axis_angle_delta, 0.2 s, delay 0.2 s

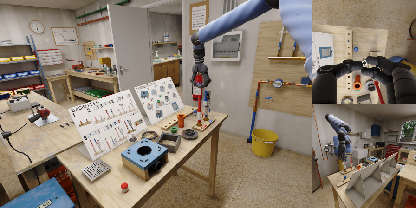R 182 -1022 230, -6 1 -100, -65 76 5, 0, tips 0 -14 158, 15 14 161, -15 3 157. Base. Camera 639 89 560, -10 -93 -35, -99 14 -7

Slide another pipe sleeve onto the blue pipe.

position: 1.2 9.4 4.3; rotation: 1.00 0.01 -0.08 0.8; thumb: 0.0 0.6 -0.3; index: 0.0 -0.8 -0.4; middle: 0.0 0.1 0.0
base: 0.0 0.0 0.0
